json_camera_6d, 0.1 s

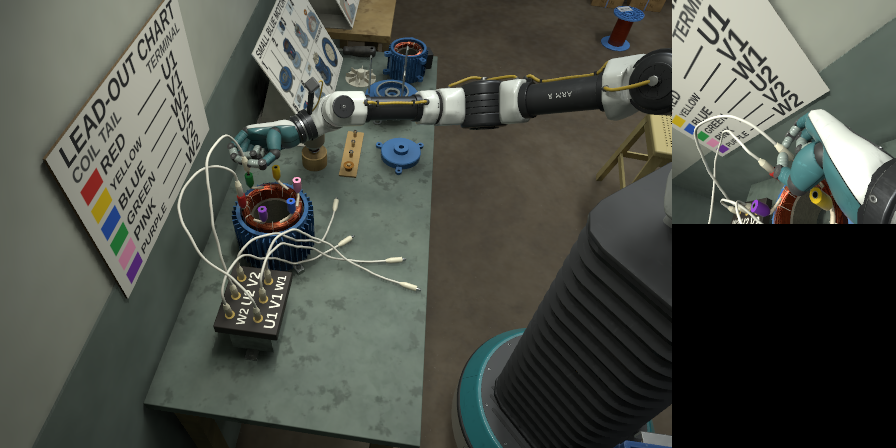R -182 -111 1003, -38 82 -43, -92 -30 25, 1, tips 17 35 106, 19 56 108, 7 45 63, -10 43 56, -22 42 51. Base. Camera 911, 0 -64 -77
{"arm": {"position": [-0.182, -0.111, 1.003], "rotation": [-0.078, -0.493, -0.866, -0.921, -0.298, 0.252], "gripper": 0.001, "thumb": [0.017, 0.035, 0.106], "index": [0.019, 0.056, 0.108], "middle": [0.007, 0.045, 0.063], "ring": [-0.010, 0.043, 0.056], "little": [-0.022, 0.042, 0.051]}, "base": [0.000, 0.000, 0.000]}

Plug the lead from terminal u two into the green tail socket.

{"arm": {"position": [-0.183, -0.110, 1.003], "rotation": [-0.078, -0.494, -0.866, -0.921, -0.298, 0.253], "gripper": 0.000, "thumb": [0.018, 0.041, 0.103], "index": [0.020, 0.050, 0.104], "middle": [0.007, 0.045, 0.063], "ring": [-0.011, 0.043, 0.056], "little": [-0.022, 0.042, 0.052]}, "base": [0.000, 0.000, 0.000]}
